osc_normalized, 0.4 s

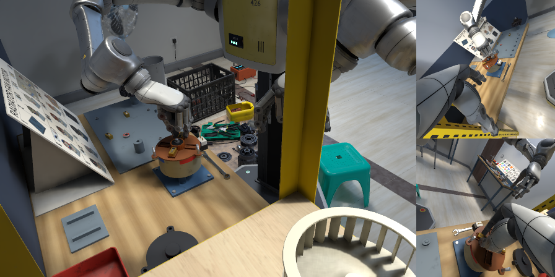R 532 131 104, -4 8 -100, -49 87 9, 1, tips 17 39 134, 18 63 136, 7 49 68, -11 47 60. L 438 390 187, -1 0 -100, -61 79 0, 104, tips 9 10 133, 26 -112 134, 7 -112 135, -11 -43 71. Base. Camera 930 704 553, -53 -63 -56, -72 69 -8

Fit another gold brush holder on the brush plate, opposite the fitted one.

[0.000, 0.000, 0.000, 0.000, 0.000, 0.000, 0.93, -0.007, -0.027, 0.000, -0.004, 0.034, 0.008, 0.000, 0.000, 0.000, 0.000, 0.000, 0.000, 0.000, 0.000, 0.000, 0.000, 0.000, 0.000, -0.99, 0.000, 0.000, 0.000, 0.000, 0.000, 0.000, 0.000, 0.000, 0.000, 0.000, 0.000, 0.000, 0.000, 0.000, 0.000]
